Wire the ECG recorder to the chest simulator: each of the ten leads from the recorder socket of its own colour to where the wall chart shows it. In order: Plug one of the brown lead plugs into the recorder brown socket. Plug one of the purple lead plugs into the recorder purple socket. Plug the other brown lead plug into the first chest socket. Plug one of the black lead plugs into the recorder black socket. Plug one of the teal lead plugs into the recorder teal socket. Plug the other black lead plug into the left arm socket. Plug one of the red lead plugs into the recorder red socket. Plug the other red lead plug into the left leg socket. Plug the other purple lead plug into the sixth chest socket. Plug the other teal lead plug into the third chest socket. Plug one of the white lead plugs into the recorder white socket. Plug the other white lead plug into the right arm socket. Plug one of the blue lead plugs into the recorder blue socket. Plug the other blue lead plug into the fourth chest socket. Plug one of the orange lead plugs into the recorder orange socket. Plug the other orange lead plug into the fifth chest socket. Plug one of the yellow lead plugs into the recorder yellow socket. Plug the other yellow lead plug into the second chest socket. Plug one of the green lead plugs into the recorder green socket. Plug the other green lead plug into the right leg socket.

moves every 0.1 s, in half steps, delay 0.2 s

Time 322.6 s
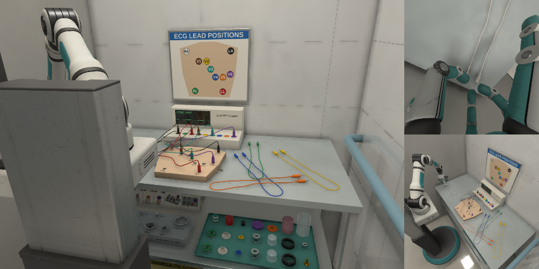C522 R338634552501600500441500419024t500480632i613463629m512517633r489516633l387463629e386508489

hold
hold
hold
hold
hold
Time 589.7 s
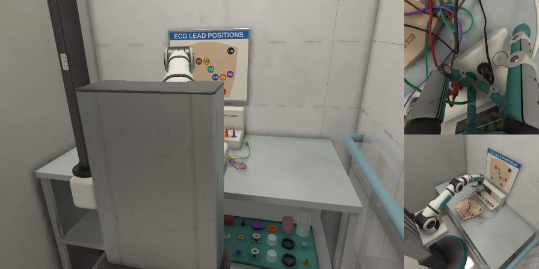C522 R471634600500600500524500597016t500487630i605466636m513518642r493510630l389464629e477536503

R505492497t500493504m498497492r495506504l499500500
R505484497t500497501r498503502
R505478494t500501500i505499496
R504478493r501499499
R503484497
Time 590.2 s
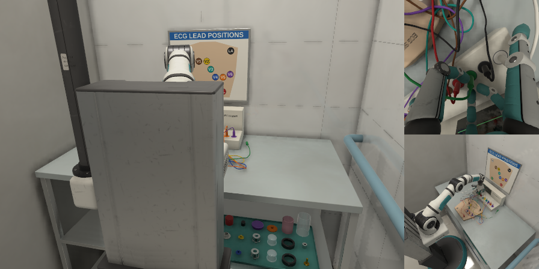C522 R472632599500600500524500597021t500481633i605466636m510514633r489515633l387464629e477534503

Ri504499497
Ri504499497
Ri504498496
Rt500502500m499499500r501499500
Rt500505500m497496500r503496500
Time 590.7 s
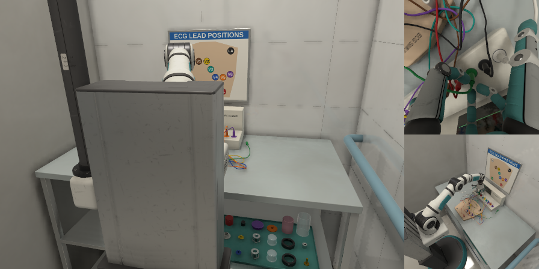C522 R472631599500600500524500597019t500482633i611464631m510514633r489515633l387464629e477533503

Rt500505500
Rt500505500m497496500r503496500
Rt500506500m497495500r503496500
Rt500505500m497495500r503496500
Rt500506500m497495500r503496500
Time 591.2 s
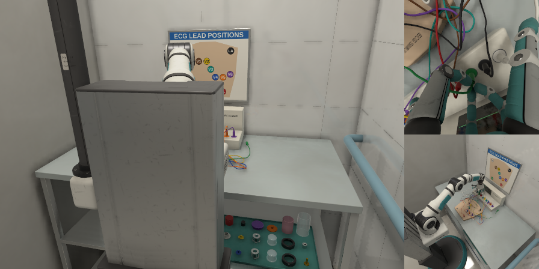C522 R472631599500600500524500597008t500489633i611464631m507510633r492510633l387464629e477533503

Rt500500499m499499499r504495500
Rr505495501
Rt500507495i501500499m495494495r504496496l502500502
Rt500513491i498501501m492490491r505493491l505501505
R501502496t500515489i495502504m491489489r505493490l506502505
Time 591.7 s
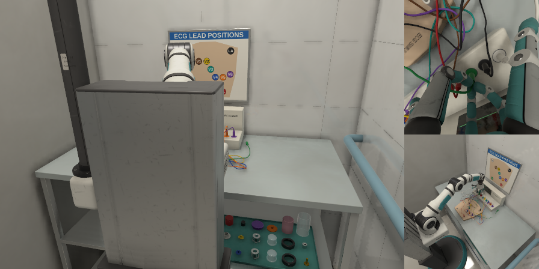C522 R472630599500600501524500597002t500490634i611464631m507508634r496505634l387464629e477533503

R501508496t500515488i494502505m491488488r506491489l506502505
R503514497t500516487i495502504m490486487r507490489l506502505
R501518498t500516486m490486486l506502505
R503522497i499500501l506502505
R501528496l506502504
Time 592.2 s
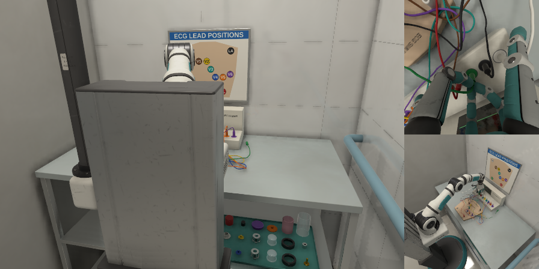C522 R472631599499600501524499597002t500492633i600468640m506509634r495506633l396466636e477534503

R503526497
R501528498
R501530498l503501502
Ri499500500l505502503
R501522496
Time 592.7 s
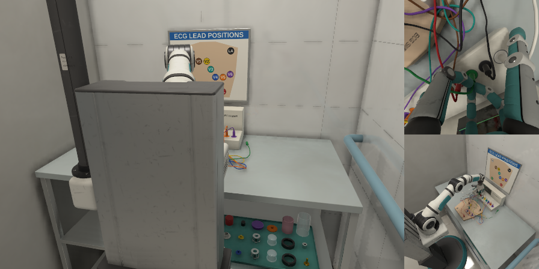C522 R472632599499600501524499597002t500491633i600467640m506509634r495506632l402468641e477535503

R501514496i498501501l503501501
R501508496i496502503l502501501
R503502497i494502503l502501501
R503500497i496502502l504501502
hold
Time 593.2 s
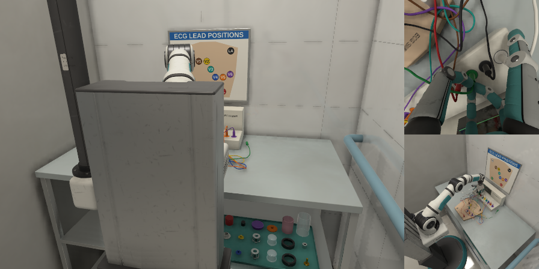C522 R472632599499600500524500597002t500492633i596469642m506509634r495506632l407470643e477534503

Ri497501501
Ri496501502
hold
R501498498
hold
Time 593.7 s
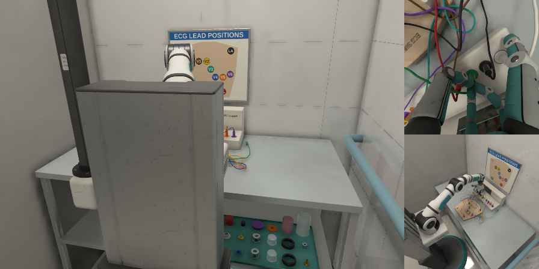C522 R472632599499600500524500597002t500492633i590471645m506509634r495506632l410471645e477534503

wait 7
Rt500513488i502499499m492487488r507491490l499500499
Rt500504494i511496494m497495493r502498495l489497494
Rt500492499i516495490m504504498r495507499l482494488
Rt500488500i515495490m506508499r493510500l483494488
R501494496t500487501i512496491m507508500r493511502l488496491
Rt500493501i510497492m504505501r496506502l492497493
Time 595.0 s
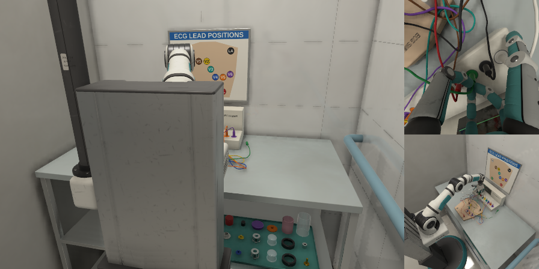C522 R472632599500600500524500597006t500489632i601467639m507510632r494508630l399467638e477534503

Rt500498500l495498496
Rl497499497
R501490498t500501500
R501474498l499500499
R503446497
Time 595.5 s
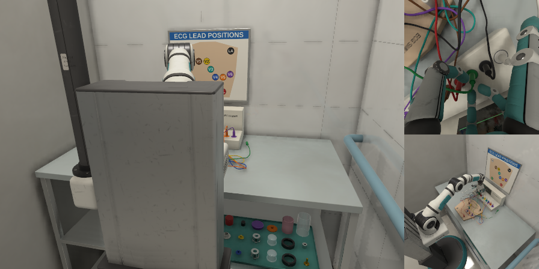C522 R472632599500600500524500597025t500479633i612464630m512516632r488516633l388463630e477533503

R502416494
R527408484500488500500
R570428465498470499500
R606458454500458500500
R620484450499452502500
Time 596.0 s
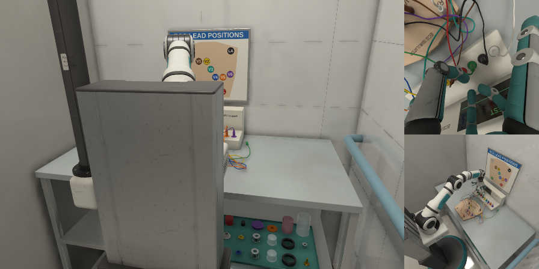C522 R476615597500600501518499598024t500480633i613464629m512516632r488516633l387463629e480521497

R622500447497448500500
R621504446498448499500
R621500446501448498500
R622498444500448500500
R621498446500448500500
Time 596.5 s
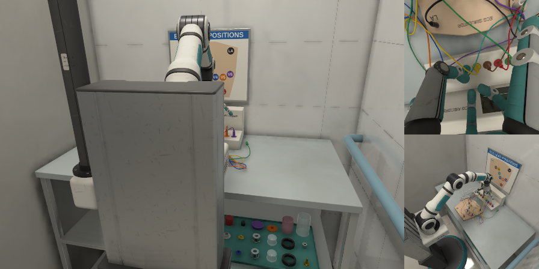C522 R508612584499600500472500596024t500480633i613464629m512516632r488516633l387463629e494509490

R619498447498448499500
R615506449498450499500
R611518450501452498500
R591542459501460498500
R562568471498474499500
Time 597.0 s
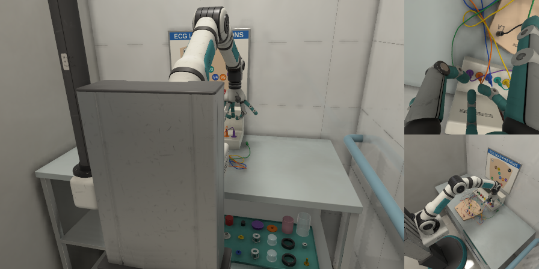C522 R539613571499600500431499573024t500480633i613464629m512516632r488516633l387463629e508507484

R531586485498486499500
R512588495
R503578497501498498500
R500566497
R500546497
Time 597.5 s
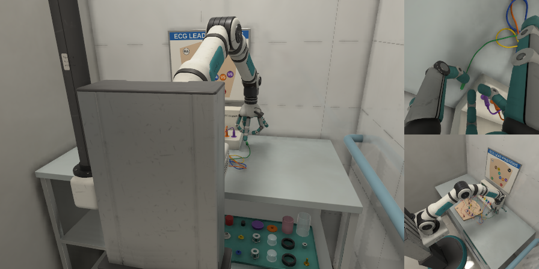C522 R551633566499600499420500559024t500480633i613464629m512516632r488516633l387463629e515517488

R500520497
hold
hold
hold
hold
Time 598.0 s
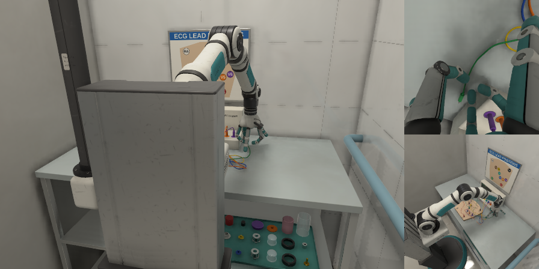C522 R551642565500600500419500559024t500480633i613464629m512516632r488516633l387463629e515521490

hold
R498498499
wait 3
R503520500
R504542501
R503550500
R503542500
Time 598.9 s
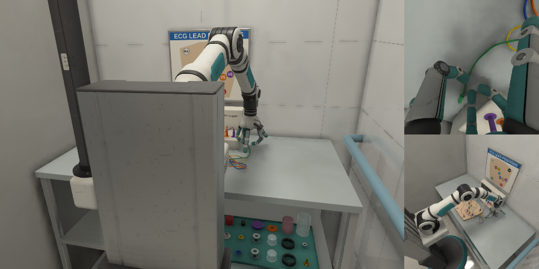C522 R552646566500600500419500559024t500480633i613464629m512516632r488516633l387463629e516524491

R501530498
R500520497
hold
hold
R500504497t500501500m499499500r501499500
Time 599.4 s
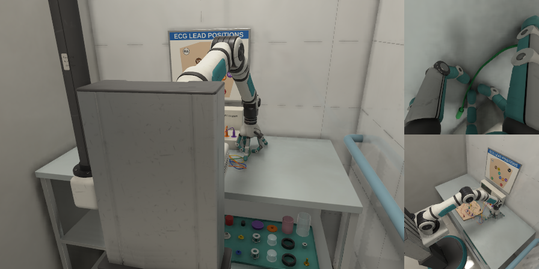C522 R552653566500600500419500559024t500480632i613464629m512516632r488516632l387463629e517529493

Rt500505500m497496500r503496500
hold
Rt500504501r502496501
Rt500504501m498497501r502497501
Rt500504501m498497501r502497501
Rt500504501m497497501r502496501
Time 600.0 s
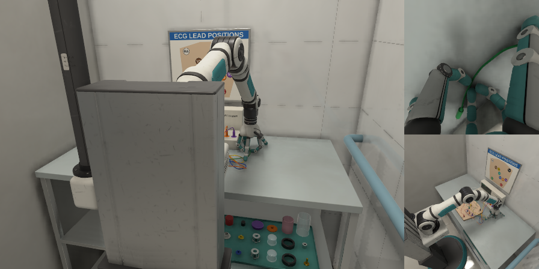C522 R552653566500600500419500559012t500486632i613464629m509512632r492511632l387463629e517529493

Rt500504500m497496500r503496500
Rt500505500m497496500r503496500
Rt500505500m497496500r503496500
Rt500505500m496496501r504496501
Rt500501500m495495502r505495502
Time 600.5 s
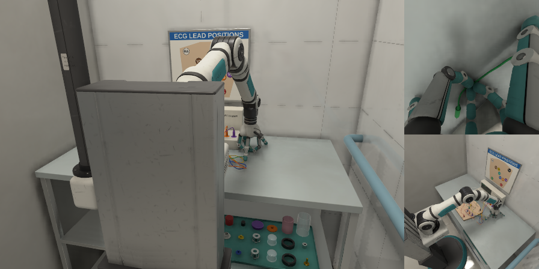C522 R552653566500600500419500559002t500493633i613464629m507507633r493507633l387463629e517529493

Rt500500499m495495501r502500499
R501506493t500503497m497498497r503498497
R505500491t500508495i499500501m496497495r505497495l503501503
R510488488t500511493i495501504m495495493r507494494l505502505
R521484479t500511491i493502506m494493492r508492492l506502505
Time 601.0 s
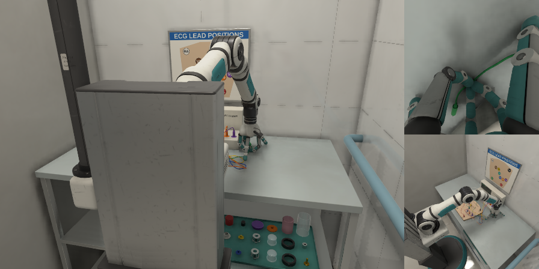C522 R552653566500600500419500559000t500492634i613464629m505505634r494506634l388463629e517528493

R533488468l506502505
R541496461i494502505l506502505
R542500460i494502505l506502505
R541500461i494502505l506502504
R541500461i494502504l506502504
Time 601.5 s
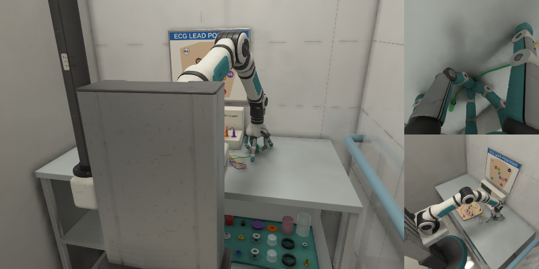C522 R561651558500600500419500559000t500494634i604466637m505506634r494506634l396466637e522525489

R538498464i497501502l506502504
R536498468l507502504
R521498479i498501501
R506500490l504501502
Ri497501502l504501502
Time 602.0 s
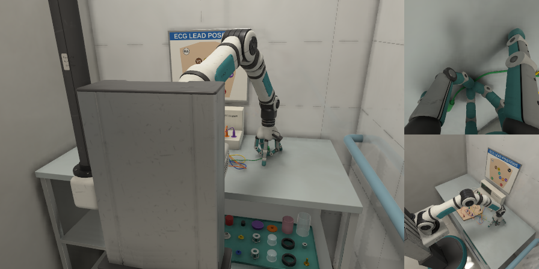C522 R570651550500600500419500559000t500494634i599468641m505506634r494506634l404469642e526523485

Ri496501502l504501502
Rt500509492i497501502r507493493
Rt500503494i501500499m498498494r504498495l499499500
Rt500490498i508497494m505508498r496509500l492497495
Rt500482500i515495488m512517503r491515500l491497494
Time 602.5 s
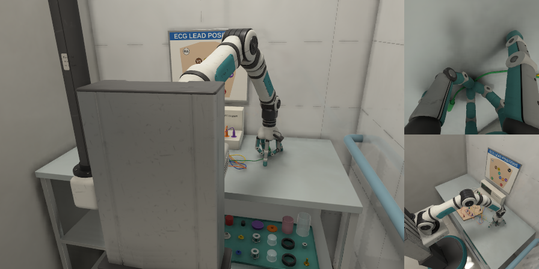C522 R570651550500600500419500559000t500493634i597469642m505506634r494506633l405469642e526523485

Rt500481502i515495489m510515501r492514501l491497493
Rt500486501m508511500r492511500l489496491
Rm503505498l490497492
Rt500498499
Rl497499497
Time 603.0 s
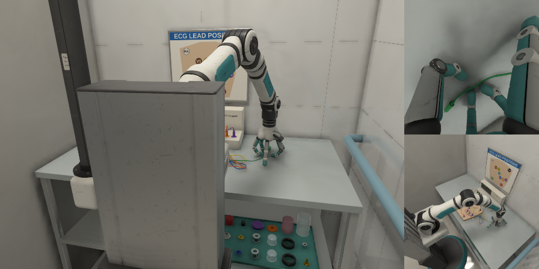C522 R570652550500600500419500559038t500472633i612463630m516522633r484521633l390464632e526523485

hold
hold
Rl498499498
R500496497
R501478498
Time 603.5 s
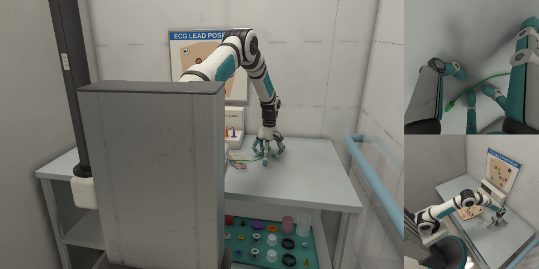C522 R570652550500600500419500559040t500472632i612464630m516523633r483522633l390464632e526523485

R502458501l499500499
R502450501
R499456502
R498474499l498499498
R500488500
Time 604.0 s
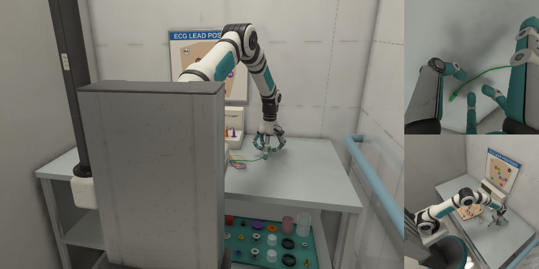C522 R571643550500600500419500559040t500472632i612464630m516523633r483522633l389464631e525518483

hold
Rl499500499
R500496497
R497468497
R497434497
R498400499500504500500
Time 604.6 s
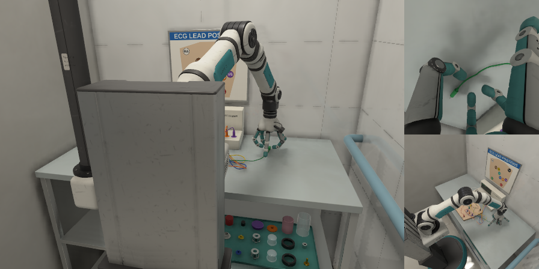C522 R571641551500600500419500559040t500472632i612464630m516523633r483522633l387463629e524516482

R502382501500512500500
R503394508500538500500
R507422514499566502500
R507460519499582502500
R509486521500588500500
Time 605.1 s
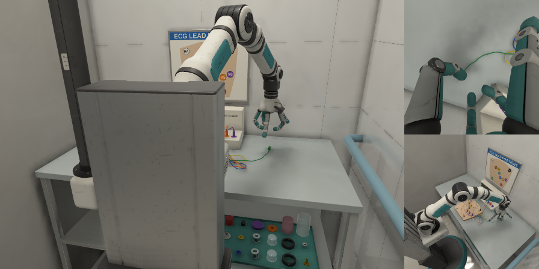C522 R571615552500600500433500574040t500472632i612464630m516523633r483522633l387464629e520506476

R507500519500590500500
R509498521500590500500
R507498522500590500500
R507498522501590498500
R507500519501590498500
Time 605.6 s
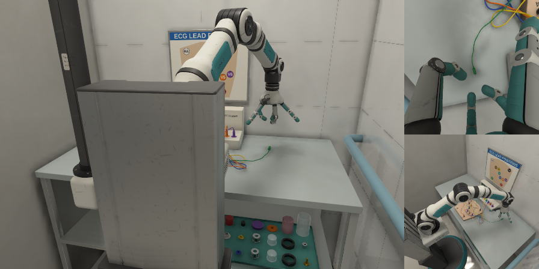C522 R573612558500600500508500600040t500472632i612464630m516523633r483522633l387464629e522511480

R507498519502590501500
R509498521502590501500
R510500522500590500500
R509498521500590500500
R507498519501590498500
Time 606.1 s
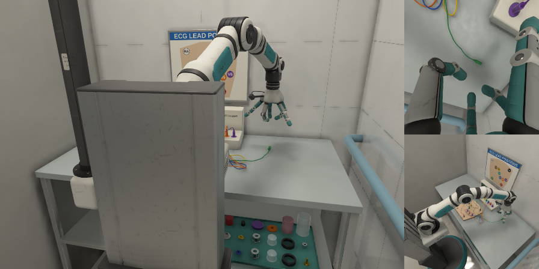C522 R575612564500600500580500560040t500472632i612464630m516523633r483522633l387464629e523517483

R507506519501588498500
R507518519500584500500
R505548515500568500500
R504578511501548498500
R500594506501524498500
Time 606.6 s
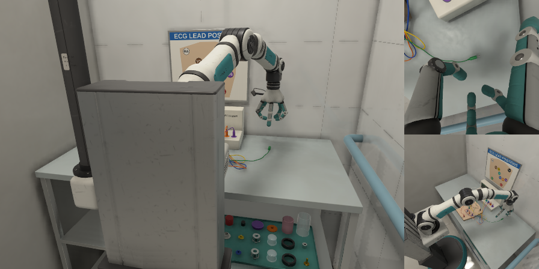C522 R578615570500600500599500485040t500472632i612464630m516523633r483522633l387464629e525526487

R500592500500508500500
R498580496
R501562496
R501534496
hold
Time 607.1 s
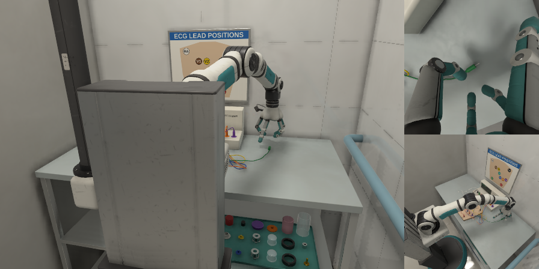C522 R578639571500600499595500469040t500472632i612464630m516523633r483522633l387464629e527539491

hold
R498496499
hold
hold
R500522497t500503500m498497500r502498500
R498544496503502500500t500505500m497496500r503496500
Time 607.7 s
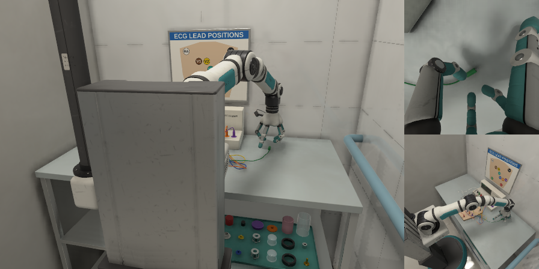C522 R578642571500600500595500469040t500472632i612464630m516523633r483522633l387464629e527540491

R498550496t500505500m497496500r503496500
R498538496t500504500m497496500r503496500
R500528497t500499500m500499500r501500500
R500520497t500503498i500500499m498496498r503497498l502500502
R498510499t500501500i501500499m499499500r501499500l501500500
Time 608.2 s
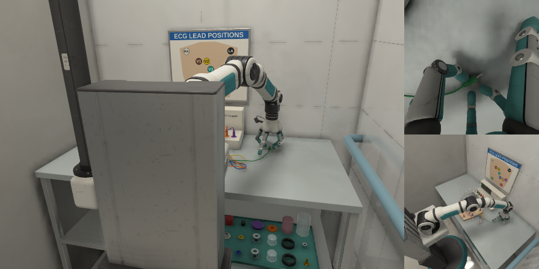C522 R578652571500600501595500468029t500478632i612464630m513518633r487518633l387464629e528546492

Rt500501499m499499499r501499499
Rt500504498i501500499m497496498r503496498l502501502
Rt500509495i497501502m495492495r505492495l503501503
Rt500509494i494502505m494492495r505492495l506502505
Rt500508496i493502505m495493496r504493496l508502507
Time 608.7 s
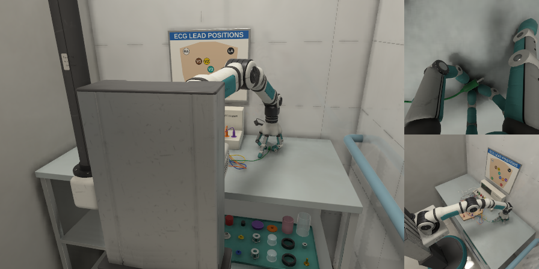C522 R578654571500600501595500468022t500481630i610465632m511515631r489515631l390464631e528547492

Ri494502505r503495498
Rt500505498i494502504m497495497l506502505
Rt500506497i495501504m497494496r504494496l507502505
Rt500507497
Ri494502505m496493496r504493496l507502505
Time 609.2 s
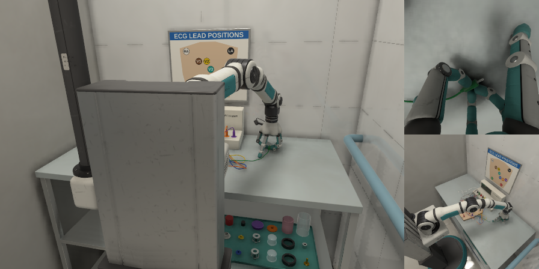C522 R578653571500600501595501468011t500486628i605466636m507511629r493511629l392465633e528547492

R500506497498500499500t500507496m496493495r504493495l506502505
Rt500507495m496492494r504492494l506502505
Rt500508495m495492494
hold
hold
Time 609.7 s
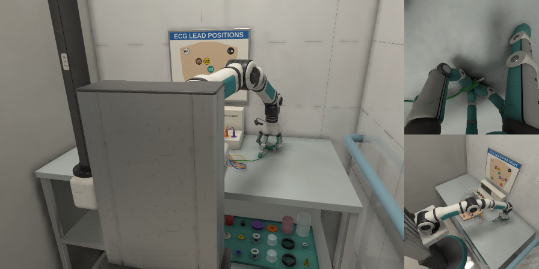C522 R578653571500600501595501468010t500487629i605466636m507511630r493511630l392465634e528547492

R497492495
R497472495
R498440496m496491493r504491493l506502505
R498408499l504501503
R498386499
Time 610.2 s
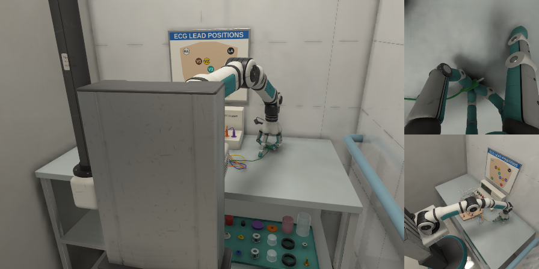C522 R578650571500600501595500468010t500487630i600468640m507511631r493511630l397467638e528542492

R495378496498496499500
R488378495494480498500
R477388493488462492500
R467420493485442487500
R460456492483426483500
